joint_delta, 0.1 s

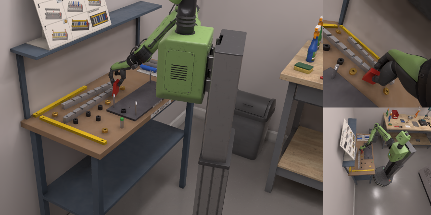R joints -45 99 120 -36 103, 431 -398 85, 15 -4 -99, 98 -12 15, 10, tips 15 33 124, 25 57 126, 6 59 125, -10 42 57. Torso joints 766. Base. Camera -157 1308 964, 18 -85 -49, -97 -23 5

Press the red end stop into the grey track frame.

R537447543408491490t505528488i496484493m499487494r500501499 B500500500
